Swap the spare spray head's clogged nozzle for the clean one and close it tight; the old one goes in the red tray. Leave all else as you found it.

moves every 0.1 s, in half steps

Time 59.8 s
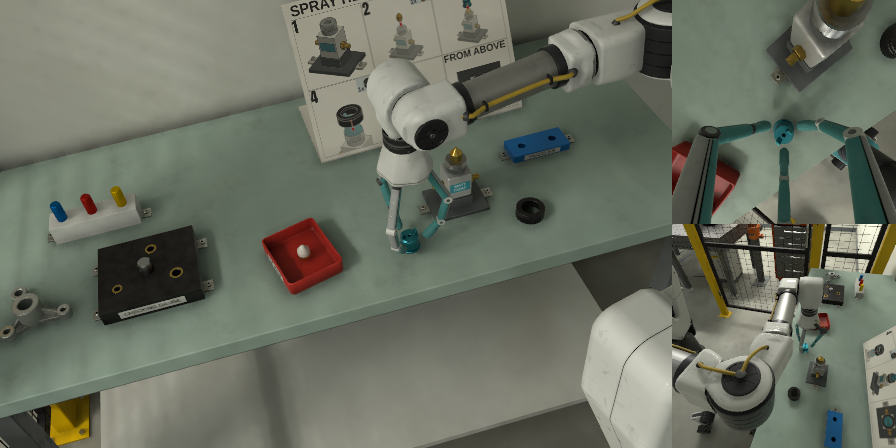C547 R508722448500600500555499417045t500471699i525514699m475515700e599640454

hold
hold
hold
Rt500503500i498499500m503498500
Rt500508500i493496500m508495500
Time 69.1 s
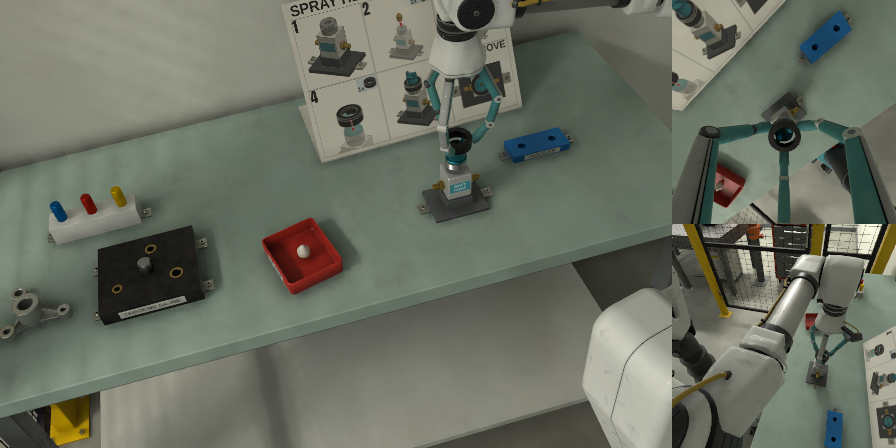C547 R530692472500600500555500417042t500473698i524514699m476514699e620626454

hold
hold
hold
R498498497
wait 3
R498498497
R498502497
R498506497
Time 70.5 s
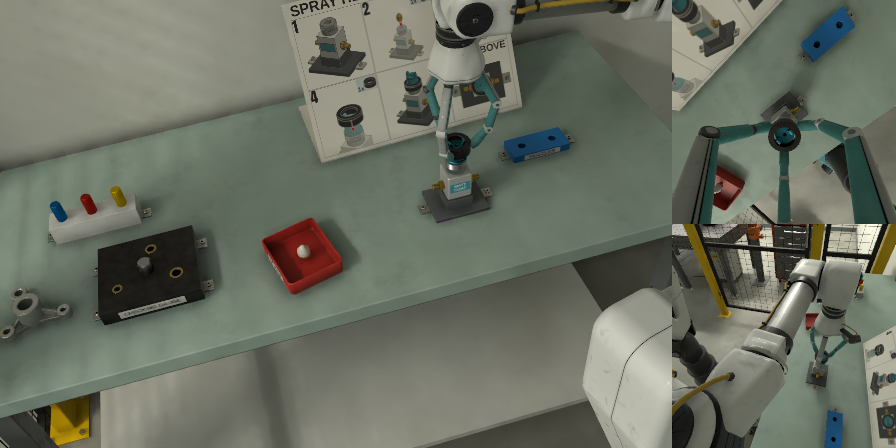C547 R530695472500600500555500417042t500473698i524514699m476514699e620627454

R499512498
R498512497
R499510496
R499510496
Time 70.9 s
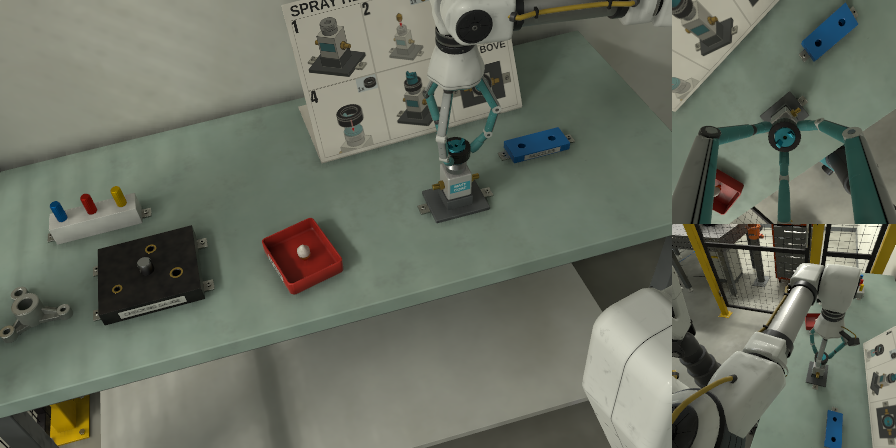C547 R530698472500600500555500417042t500473698i524514699m476514699e620628455

R501510497
R499510498
R498510497
R498510497
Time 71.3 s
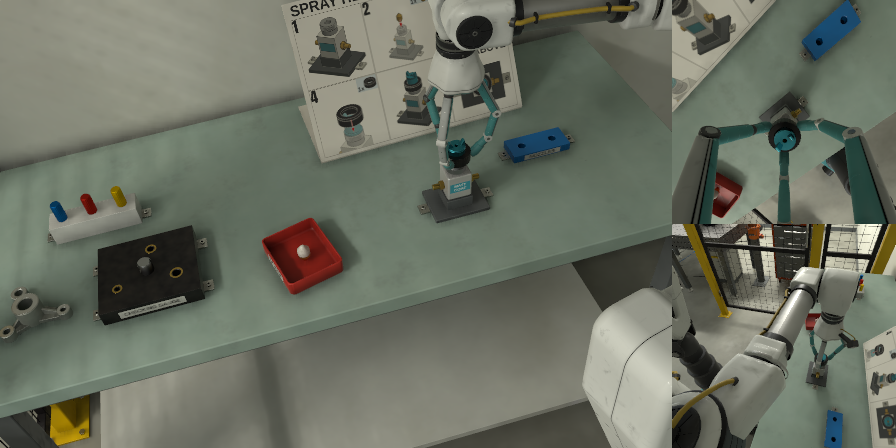C547 R530700472500600500555500417042t500473698i524514699m476514699e620629455

R499508496
hold
Ri475487491
hold
R499500498
hold
R499500498500514500500
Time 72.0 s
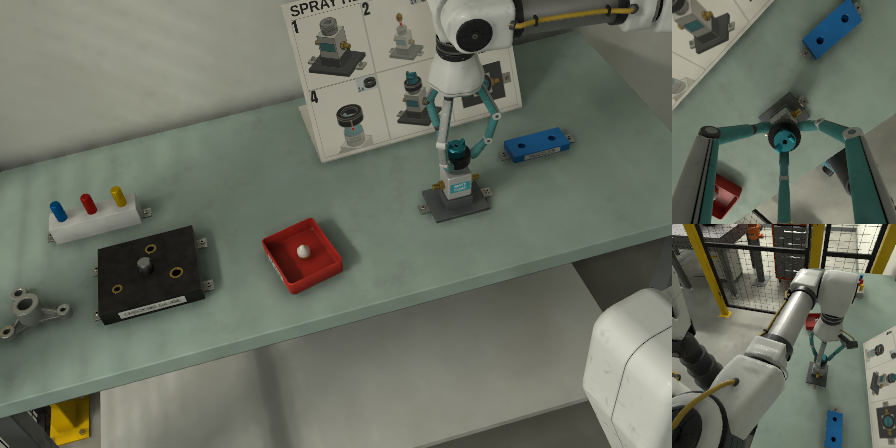C547 R530701472500600500555500417042t500473698i524514699m476514699e620630455

R499500498500540500500e500498500
R499500498500574500500
R499500498500604500500
R499500496500624500500e504498499
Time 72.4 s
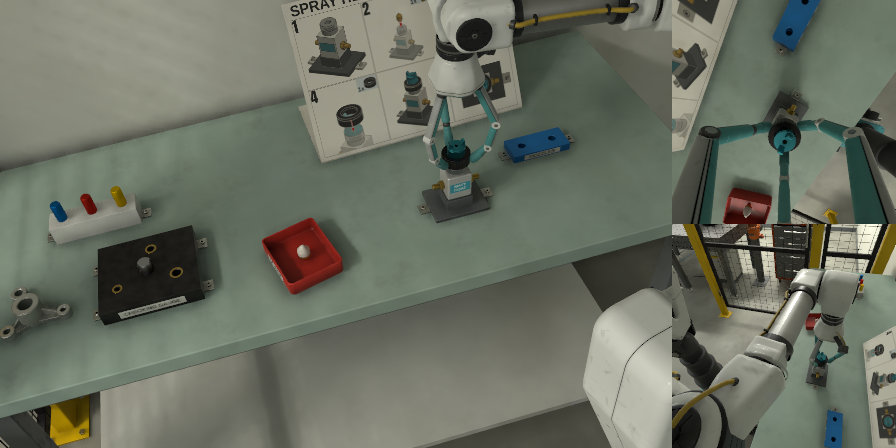C547 R530701472500600500513500401042t500473698i524514699m476514699e620630455

R499500496500632500500
R498500497500636500500
R498500497500636500500e500496500
R498500497500636500500
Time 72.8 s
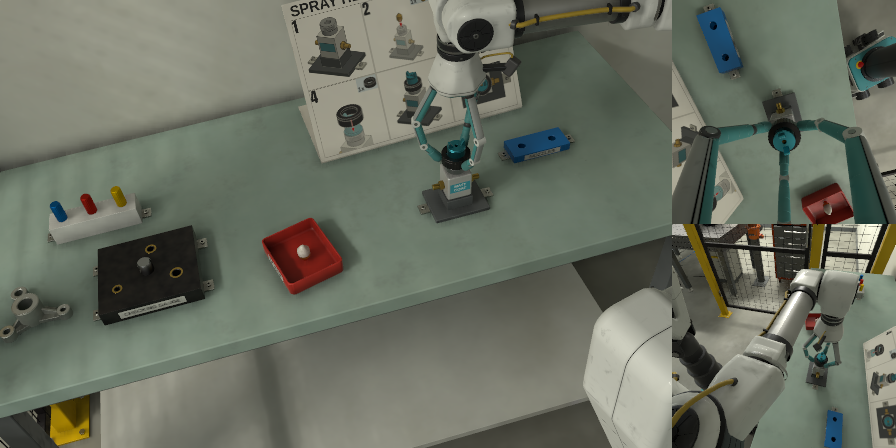C547 R530701472500600500437500422042t500473698i525514699m477514699e620629455

R498500497499636498500
R498500497499636498500e500498500
R498500497500636500500
R498500497500636500500
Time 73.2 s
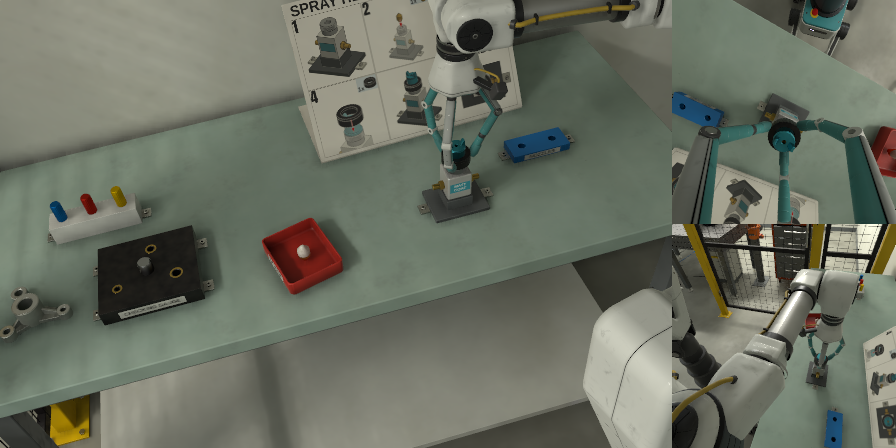C547 R530701472500600500400500493042t500473698i524514699m477514699e620628455

R498500497500636500500e502492499
R498500497500636500500
R498500497500636500500
R498500497500636500500
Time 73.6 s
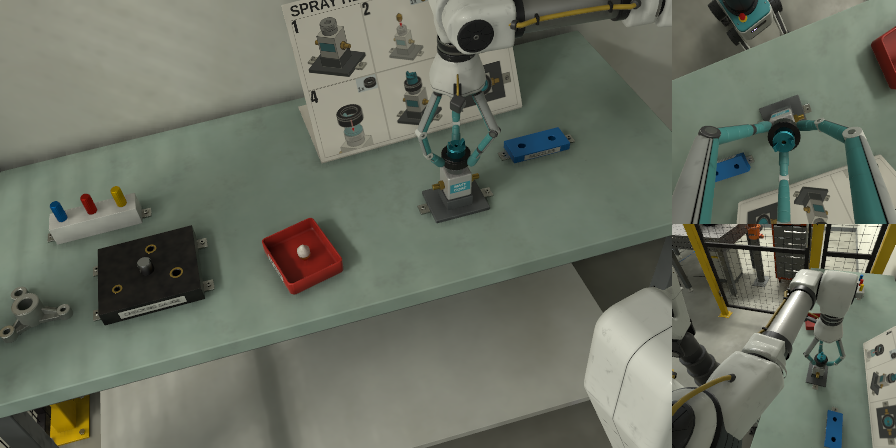C547 R530701472500600500426500568042t500473698i524514699m476514699e620627454

R496500498500636500500e500496500
R496500498500636500500
R496500498500636500500
R496500498500636500500e500498500
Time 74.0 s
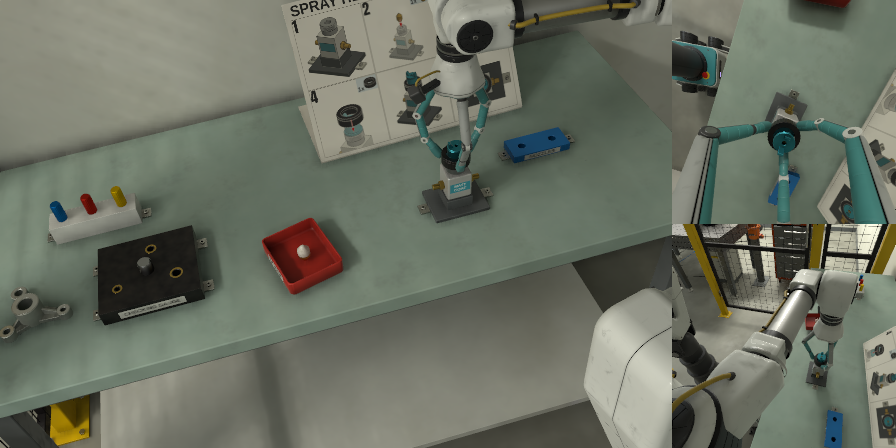C547 R530701472500600500499500600042t500473698i524514699m476513699e620626454

R497500499500636500500
R497500499500636500500e500496500
R499500498500636500500
R499500498500626500500e506492498
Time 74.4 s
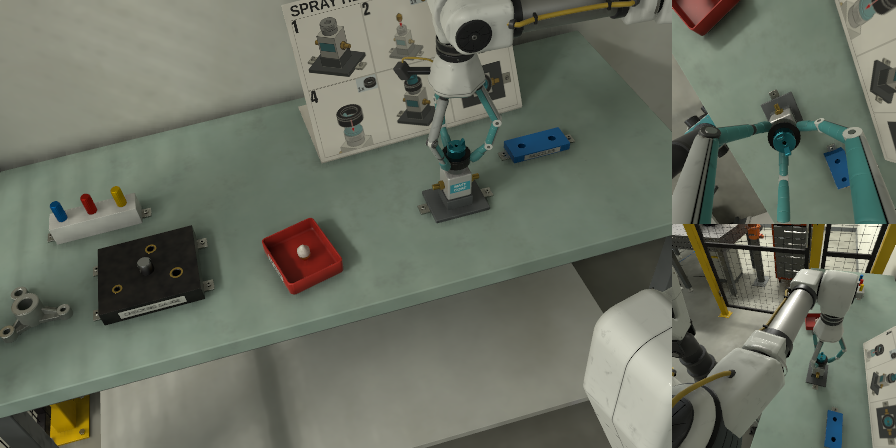C547 R530701471500600500572500570042t500473698i524514699m476513699e620625454

R499500498500608500500
R499500498500578500500
R499500498500544500500t500516496i477486492m525488491
hold
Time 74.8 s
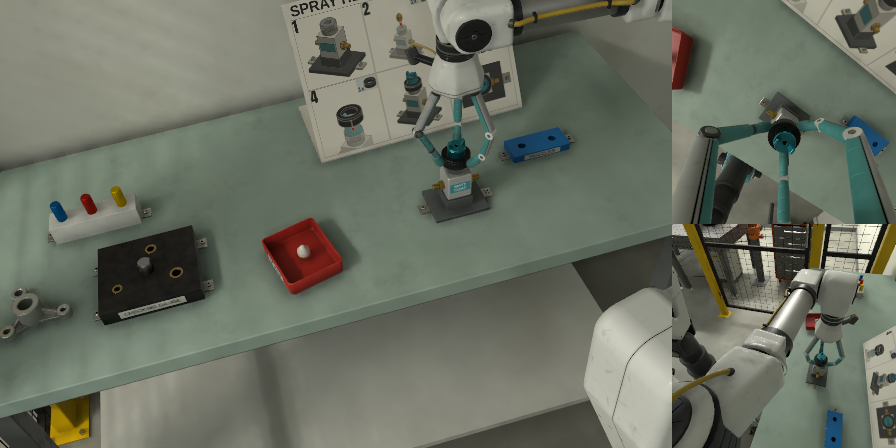C547 R530701471500600499595500533042t500473698i524514699m476514699e620624454

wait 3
R499498498t500508499i488493497m512493497
R499496498t500501500i500500501m500500501
R498494497t500499500i501500500m499500500
R498494497500494500500t500499500i501501500m499501500
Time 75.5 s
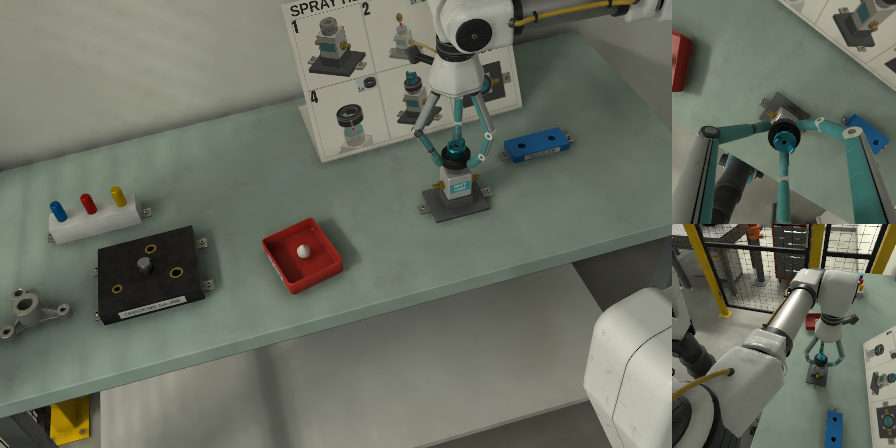C547 R530701471500600499595500532046t500471699i526514700m475515699e620624454

R498494497500472500500t500498499i501501499m499501499
R498496497501444502500t500497500i502501500m498501500
R501496497501410502500t500497500i503501500m497502500
R501498497500384500500i502501500m498501500e503506501
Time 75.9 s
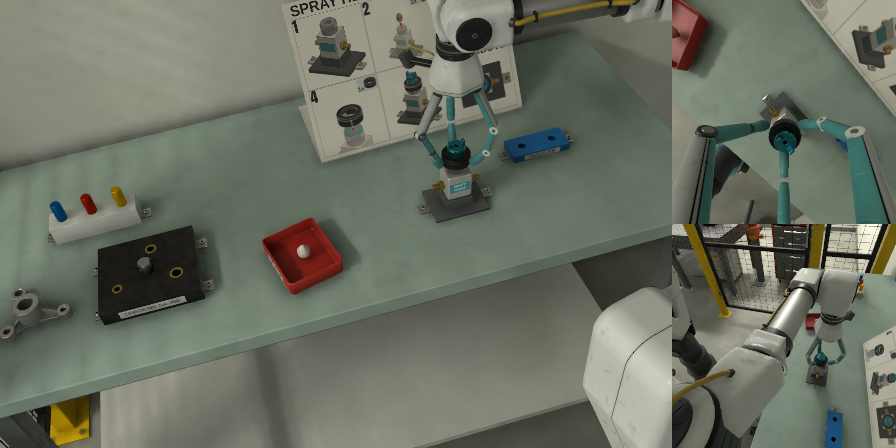C547 R530700471500600500582500557051t500468699i528516699m473516699e620625454

R501498497500370500500t500498500i502501500m498501500
R498498497500364500500i501501500
R498498497500362500500t500498500m499501500e500504500
R499498498500362500500t500499501
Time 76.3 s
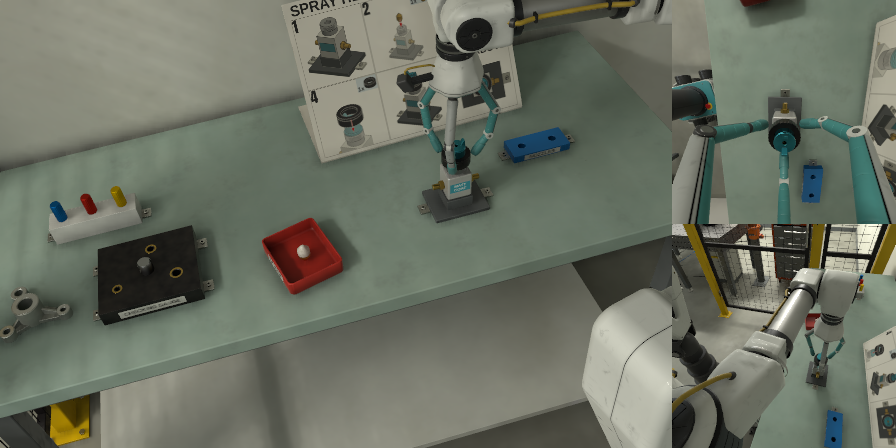C547 R530700471500600499517501599055t500466699i530517699m471517699e620626454

R499496498501362502500t500499501
R498498497501362502500
R501498497500362500500e503506501
R501498497502362499500
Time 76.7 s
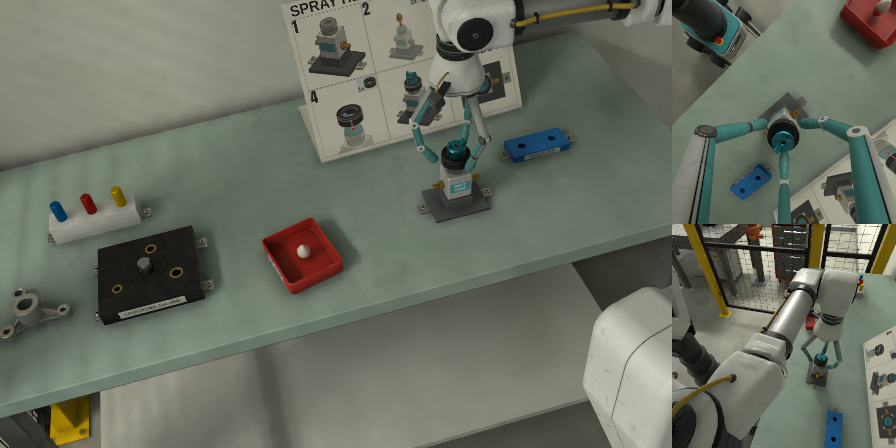C547 R530700471500600500438500579056t500465700i530517699m470518699e620627454

R498496497502362499500
R498496497500362500500e500504500
R499498496500362500500
R501498497500362500500
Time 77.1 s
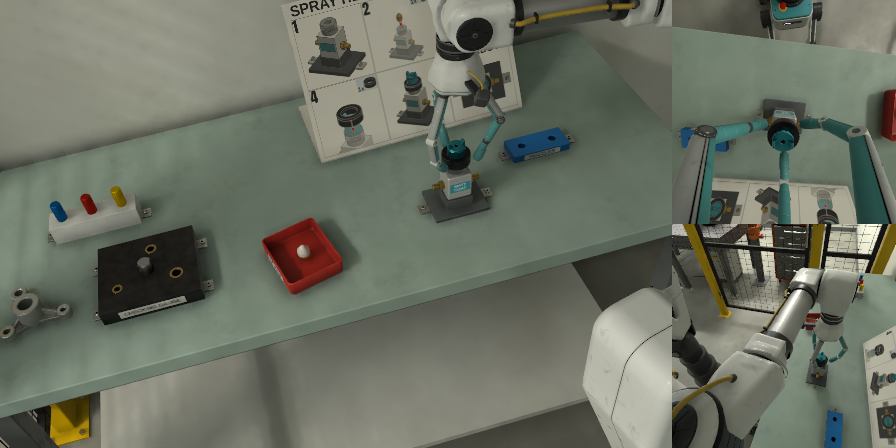C547 R530700471500600500400500508056t500465700i530517699m470518699e620627454

R501500497500362500500e503508501
R499498498500362500500
R498498497500362500500
R498496497500362500500e500504500
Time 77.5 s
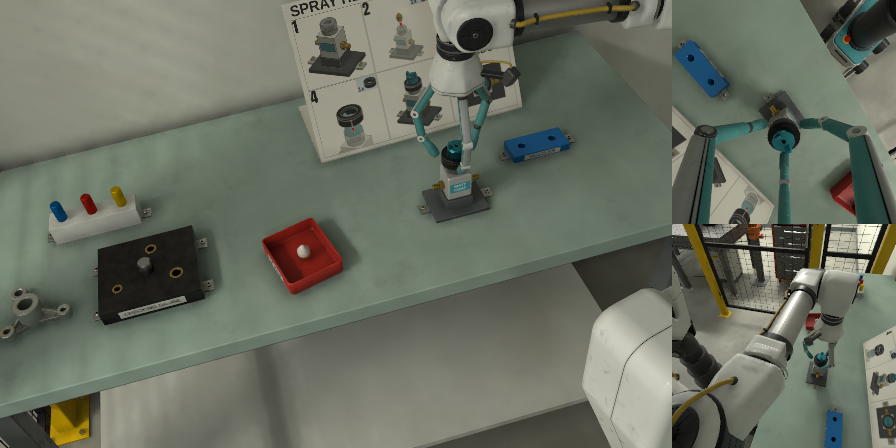C547 R530700471500600499427500432056t500465700i530517699m470518699e620629455

R498496497500362500500
R499498498500362500500
R499498496501362502500e504502499
R501498497501364502500
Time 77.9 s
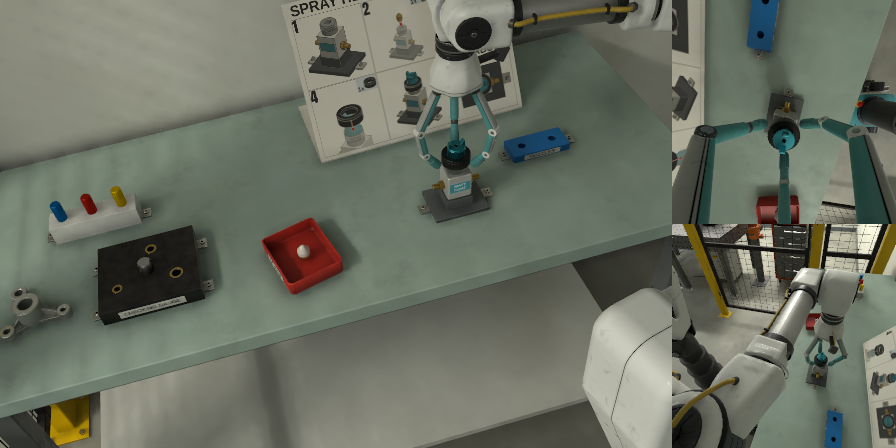C547 R530700471500600499501499400056t500465700i530517699m470518699e620630455

R501496497501380502500
R501498497502404499500
R499498498502440499500
hold
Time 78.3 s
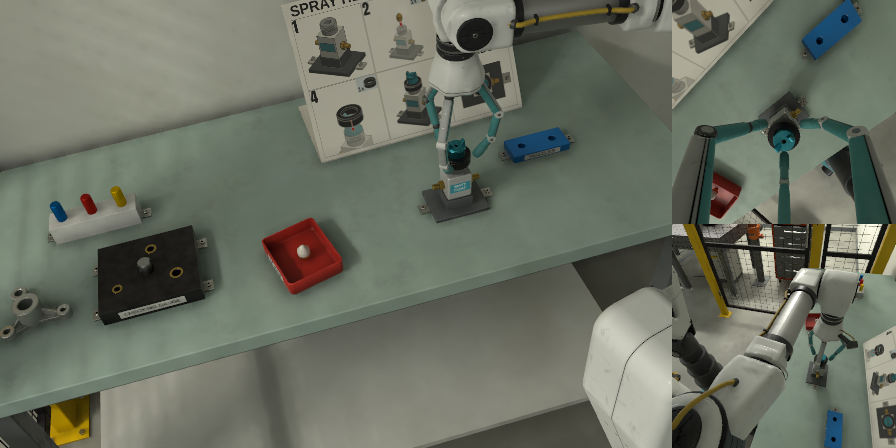C547 R530700472500600500559500419056t500465700i530517699m470518699e620630455

hold
R498498497
hold
Rt500503500i498499501m501499501
Rt500509500i493496501m506496501
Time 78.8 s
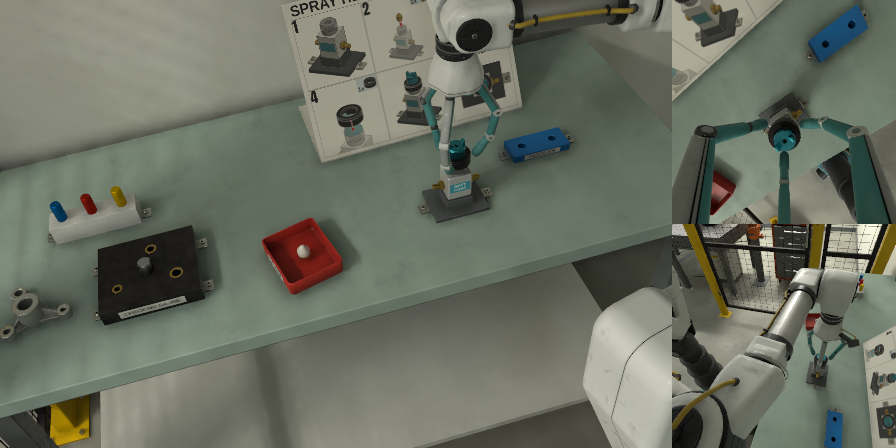C547 R530700471500600500562500421056t500466700i530517699m470518699e620630455

Rt500502500i499500500m500499500
Rt500507499i492496498m508495498
Rt500512496i483491494m516491495
Rt500521494i474485492m526485492
R499496496500504500500i475485491
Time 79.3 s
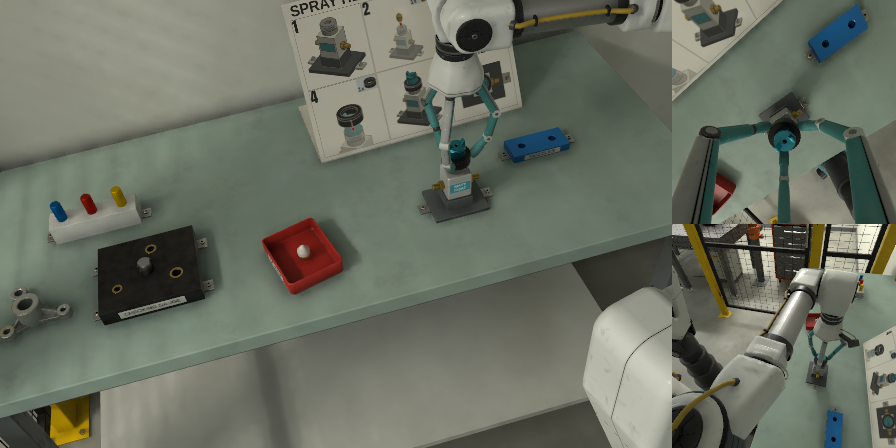C547 R530700472500600500562500421043t500473699i525515699m476514699e620630455

R499496496500526500500i475485492
R501496497500556500500e504494499
R501496497500590500500
R501496497500616500500
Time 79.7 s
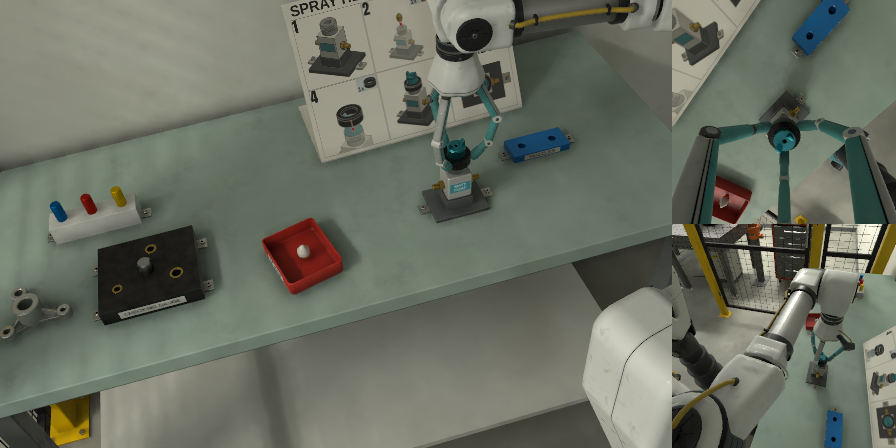C547 R530700472500600500538500407042t500473699i525514699m477514699e620629455

R499498496500630500500
R499498496500636500500e500496500
R499496496500638500500
R499496496500640500500
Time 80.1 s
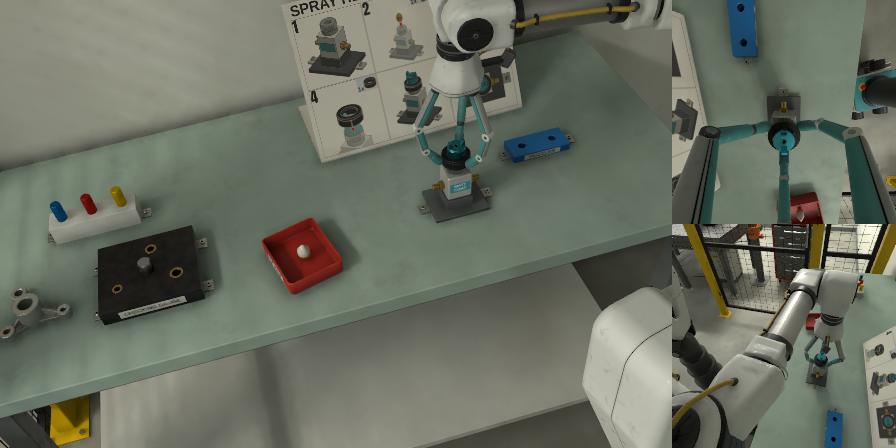C547 R530700472500600500460500408042t500473699i524514699m476514699e620629455

R498496497500640500500
R498498497500638500500e496496501
R498498497499638498500
R498496497499638498500
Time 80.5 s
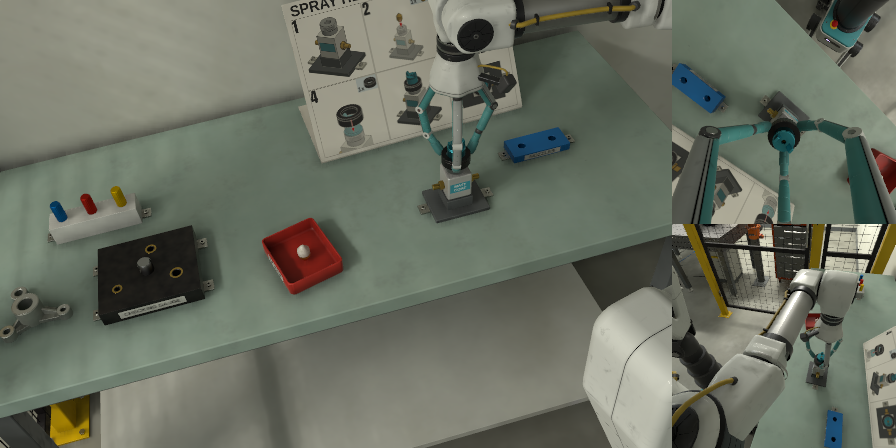C547 R530701472500600500405500468042t500473699i524514699m476514699e620628455

R498496497500638500500e500496500
R499496496500638500500
R499496496500638500500
R498498497500638500500i476486492m523485492e500496500
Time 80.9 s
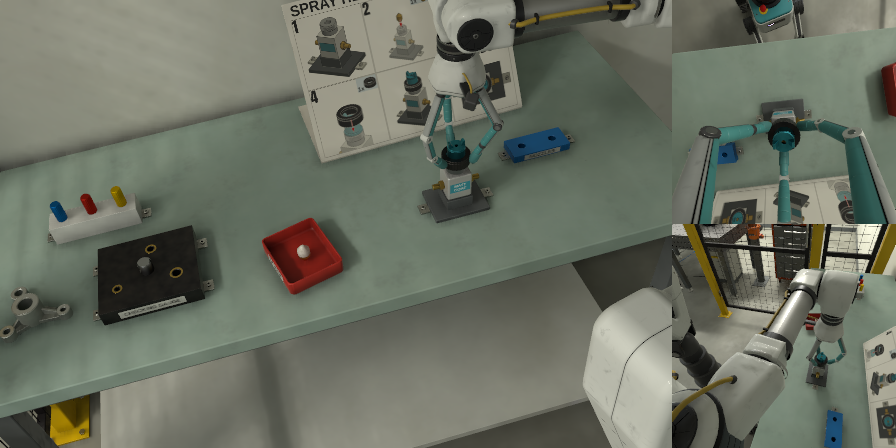C547 R530701472500600500412500548042t500473699i524514699m476514699e620628455

R498498497500638500500
R497496495500640500500
R498496497500640500500e502490499
R498496497500638500500
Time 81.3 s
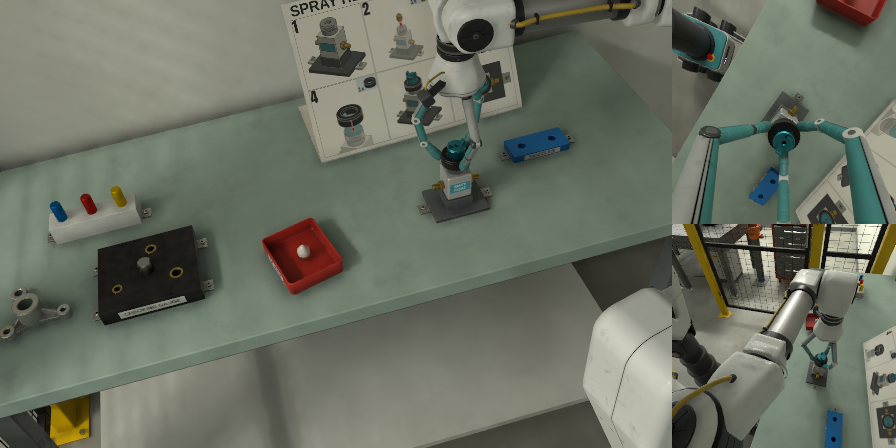C547 R530701472500600500477500597042t500473699i523515699m476513699e620627454

R498496497500638500500
R498498497500638500500i477484492
R498498497500638500500e500498500
R498496497500636500500
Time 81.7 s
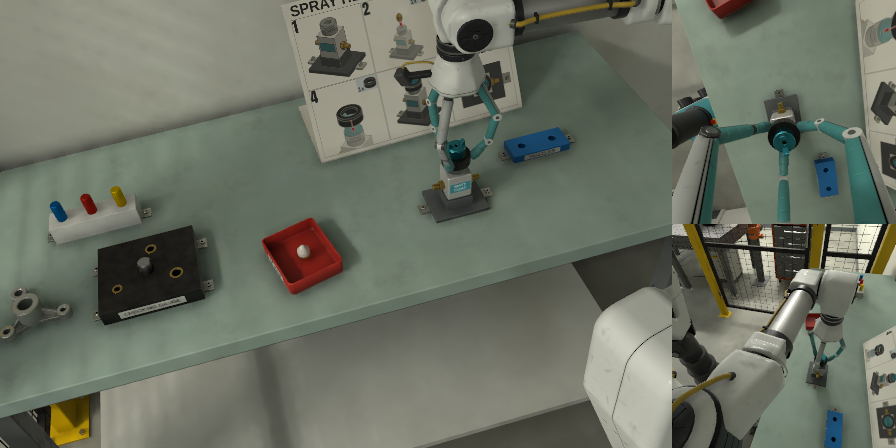C547 R530701472500600500556500583042t500473699i524514699m476514699e620626454

R498496497500620500500
R498498497500596500500e500496500
R498496497500560500500
hold
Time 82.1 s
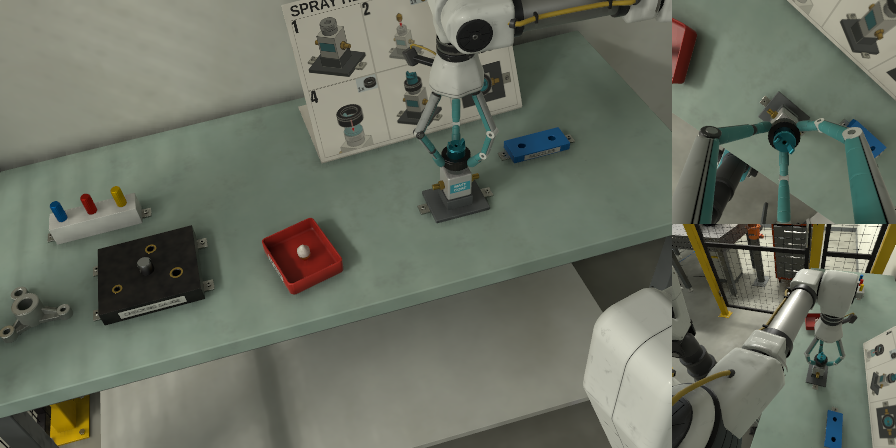C547 R530701471500600500593500536042t500473699i524514699m476514699e620624454

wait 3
Rt500509498i488492497m512492497
R499498498500500500500t500499500i499500500m500500501
Ri501500500m499500500
R499498498500496500500t500498500i501501500m499501500
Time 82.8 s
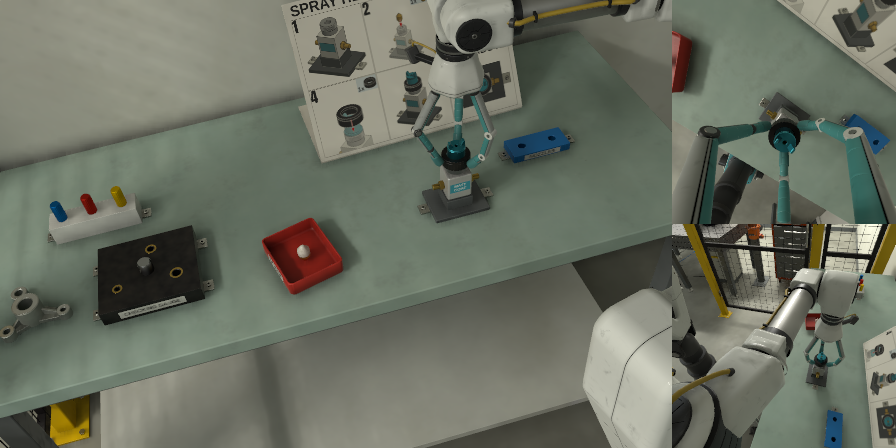C547 R530701471500600500595500532046t500471699i526515699m474515700e620624454

R499498498500472500500t500498500i502501500m499501499
R501498497500444500500t500497500i502501500m498501500
R501498497500410500500t500496500i504501500m496502500e503508501
R499498496500384500500t500496500i503501500
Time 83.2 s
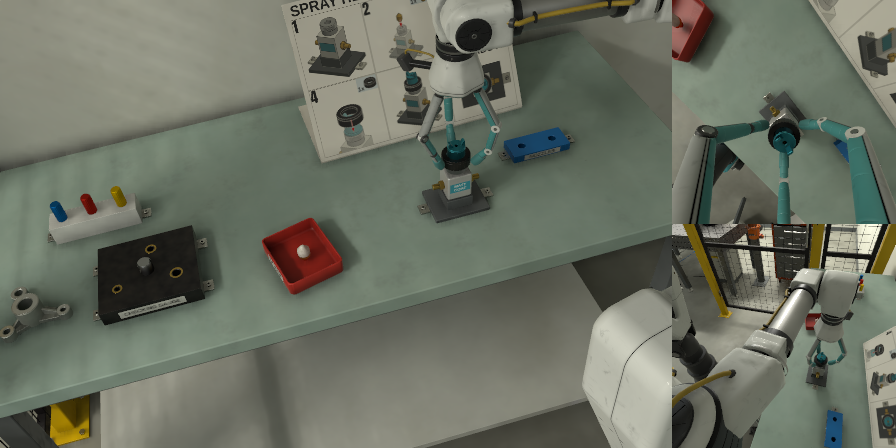C547 R530701472500600500577500564053t500467699i529517700m471517699e620625454

R498498497501370502500m498501500e503508501
R498500497501364502500t500498501
R499498498500362500500e504504499
R501498497500362500500
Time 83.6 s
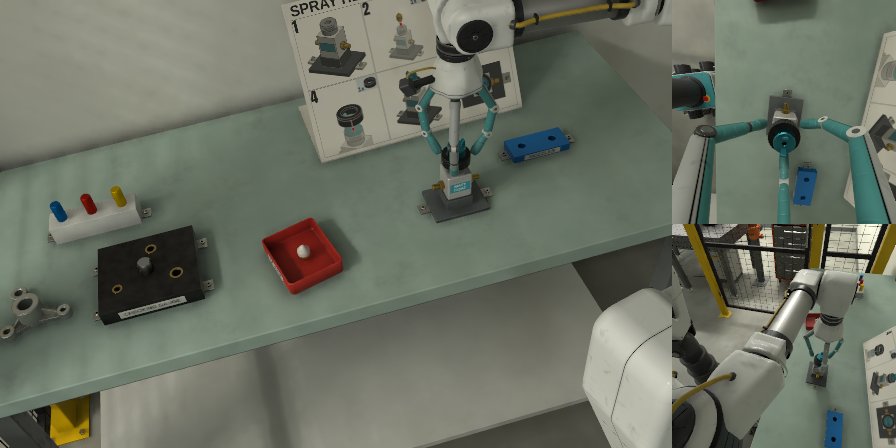C547 R530701472500600500507500600057t500465700i530517699m470517699e620626454

R499496498500362500500
R501498497500362500500e503508501
R501498497500362500500
R501498497500362500500
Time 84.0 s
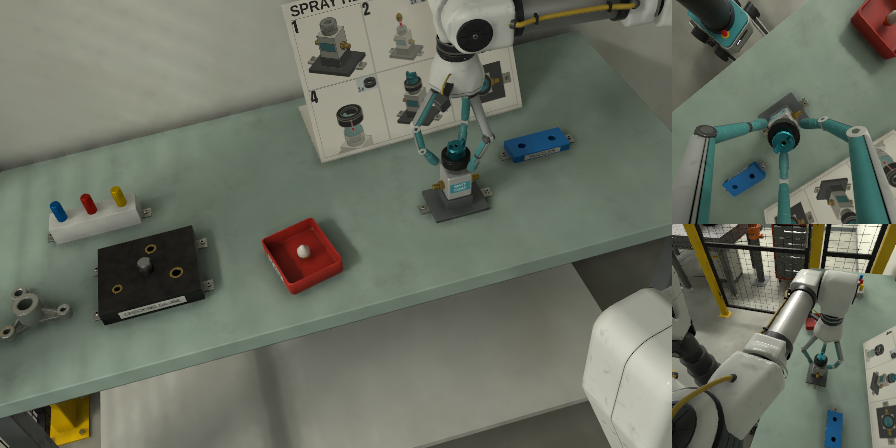C547 R530701472500600500431500572057t500465700i530517699m470517699e620627454

R498498497500362500500e500504500
R498498497500362500500
R498498497500362500500
R499498496500362500500e504504499
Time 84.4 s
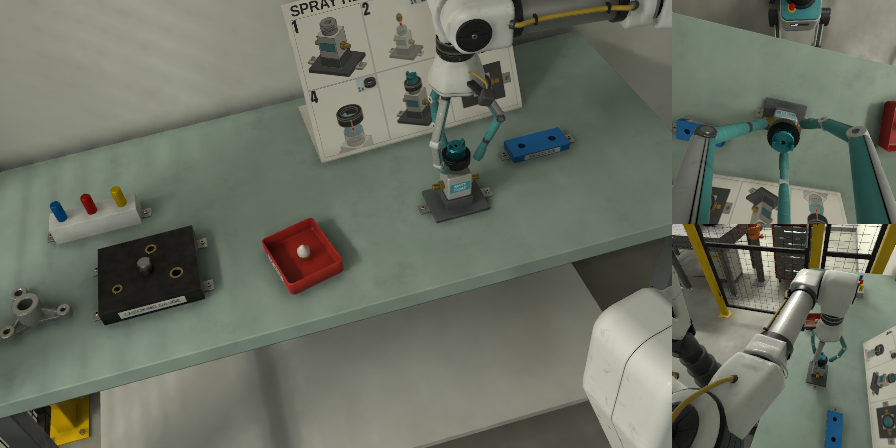C547 R530701471500600499400500498057t500465700i530517699m470517699e620628455

R499498498501362502500
R499496498501362502500
R498496497500362500500
R498498497502362499500e500502500
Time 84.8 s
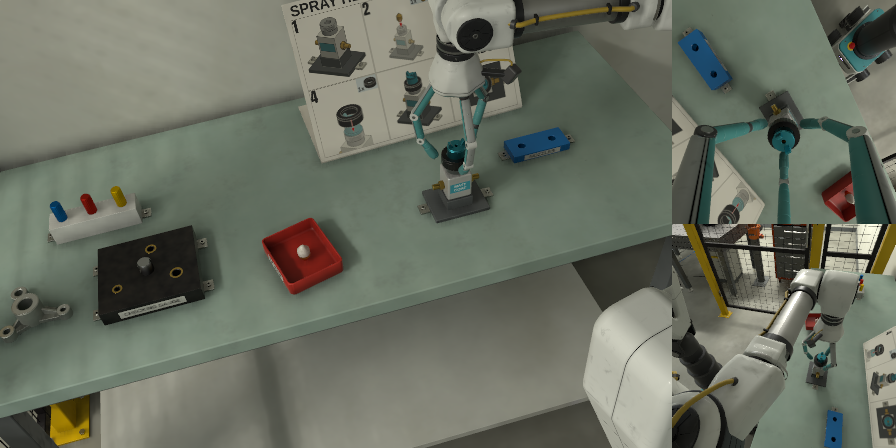C547 R530701472500600499434499425057t500465700i530517699m470517699e620629455

R498498497502362499500
R501498497501362502500
R501498497500362500500
R501498497500364500500e504502499
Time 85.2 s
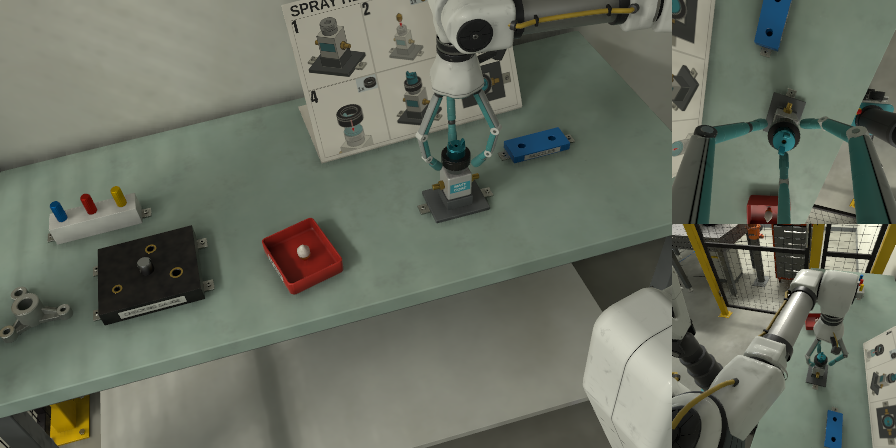C547 R530701472500600500511500401057t500465700i530517699m470517699e620630455

R499498498500380500500
R498496497500404500500
R499498496500440500500
hold
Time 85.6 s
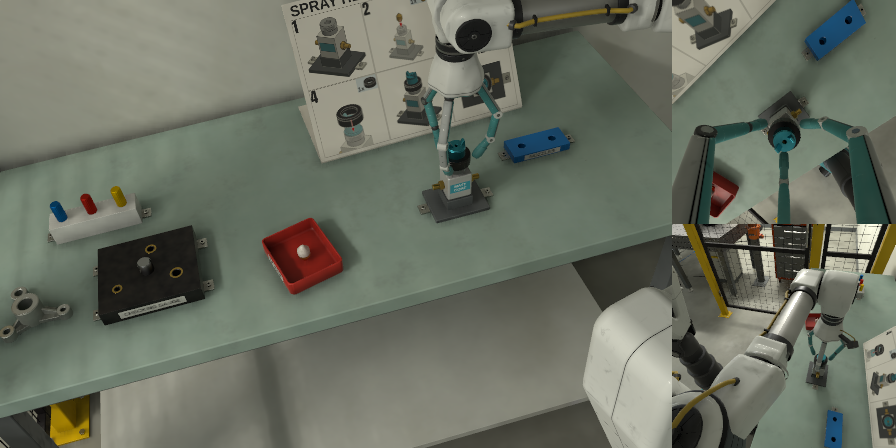C547 R530701471500600499560499420057t500465700i530517699m470517699e620630455

hold
hold
hold
Rt500506500i495497500m505497500
Rt500512500i491495500m510495500
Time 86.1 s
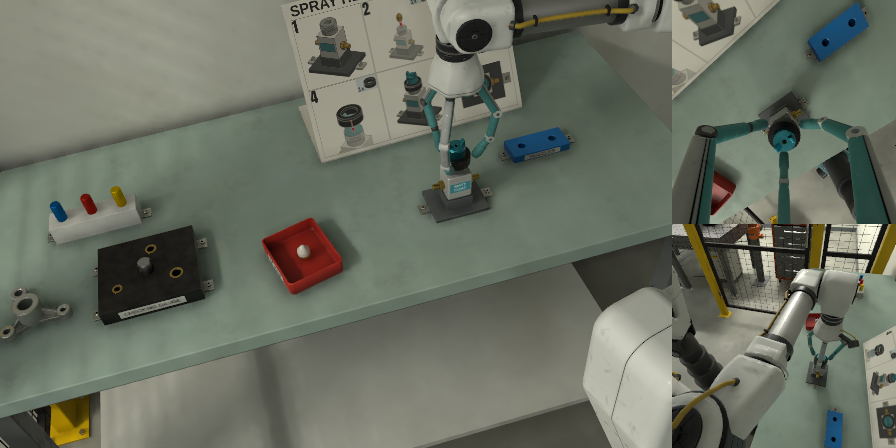C547 R530701471500600499561499421051t500468700i527516700m472516699e620630455

Rt500504499i495497499m505497499
Rt500508497i488493497m511494497
Rt500515495i479488493m518489494
Rt500519494i475485491m522487492
R499496498500514500500t500518495
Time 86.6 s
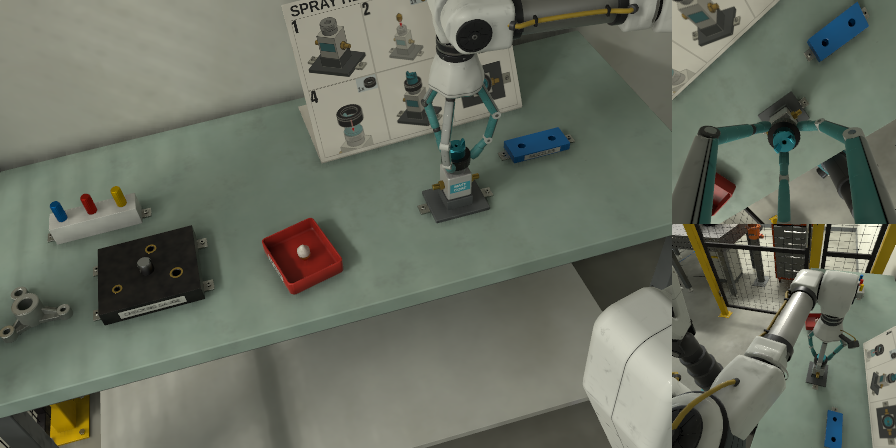C547 R530701471500600499561499421042t500472698i524515699m477514699e620630455

R499496498500540500500i477485492
R499496498502572499500
R499496498502604499500e504496499
R499496498502624499500
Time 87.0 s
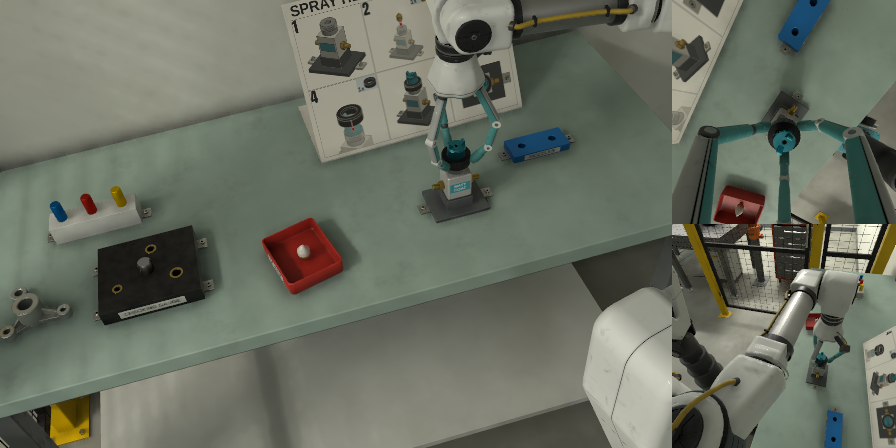C547 R530701471500600500520499402042t500472698i524514699m477514698e620630455

R499496498500634500500
R501496497500638500500e504496499
R501496497500640500500
R499496496502638499500
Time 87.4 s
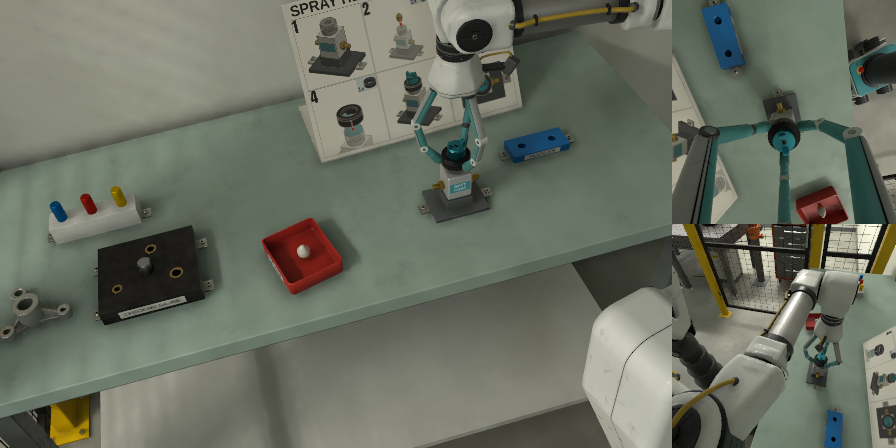C547 R530701472500600499442499419042t500472698i524514699m477514698e620629455

R499496496502638499500e500496500
R499496496500638500500
R499496496500638500500
R499496496500638500500e500496500
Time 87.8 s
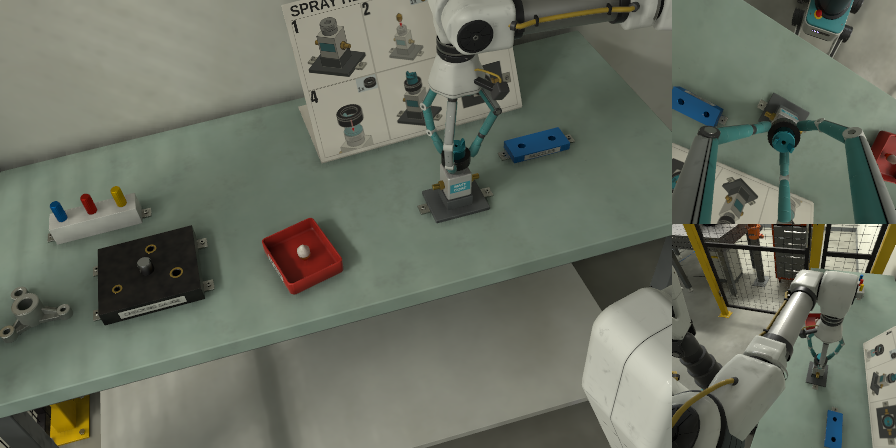C547 R530701472500600500401500488042t500472698i524514699m477514698e620629455

R499496496500638500500t500517496m521486493
R498496497500638500500
R499496496500640500500e500496500
R499496496500640500500
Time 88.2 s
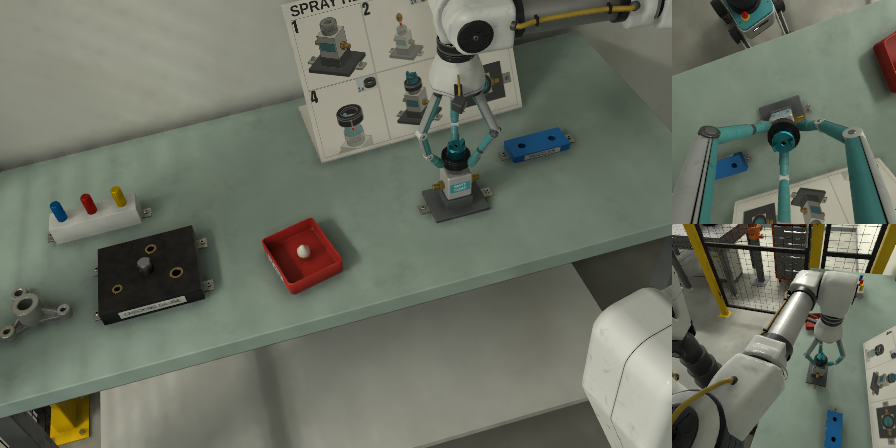C547 R530701472500600500424500566042t500472698i524514699m477514699e620628455

R499496496500638500500e502488499
R498496497500638500500
R498496497500638500500
R498496497500638500500
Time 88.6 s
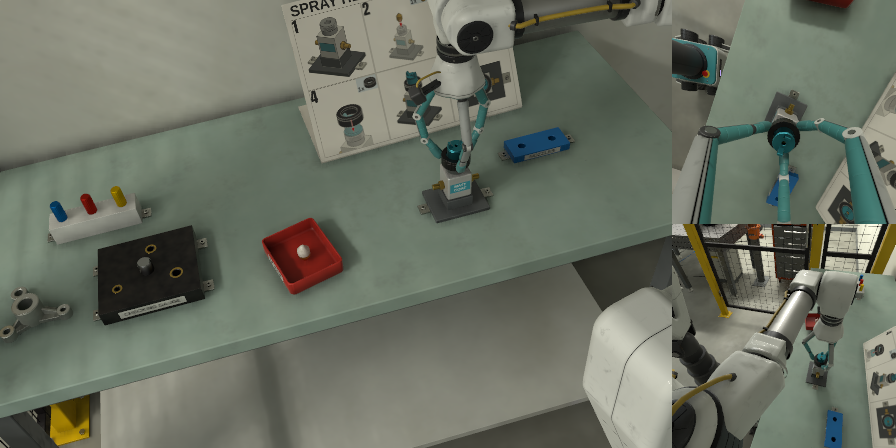C547 R530701472500600500497500600042t500472698i524514699m477513699e620626454

R498496497500638500500e500498500
R498496497500638500500
R498496497500638500500e502490499
R498496497500628500500
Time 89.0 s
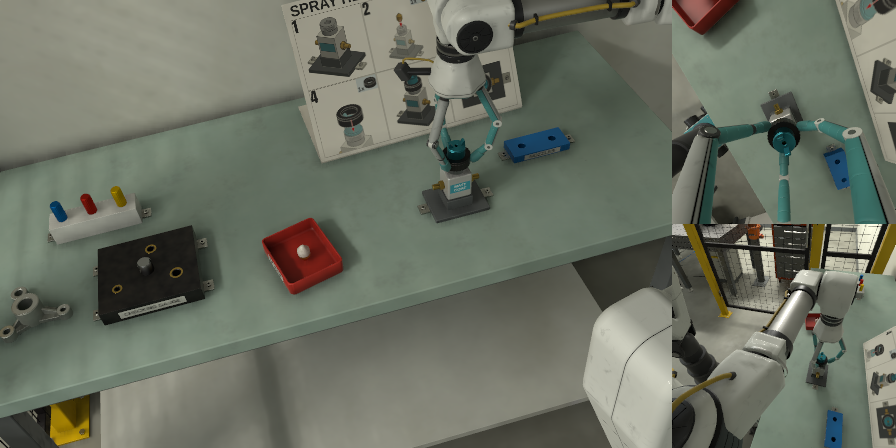C547 R530701472500600500572500570042t500472698i524514699m477514699e620626454

R498496497500610500500
R498496497500578500500
R498496497500544500500
Ri478484492m521485493
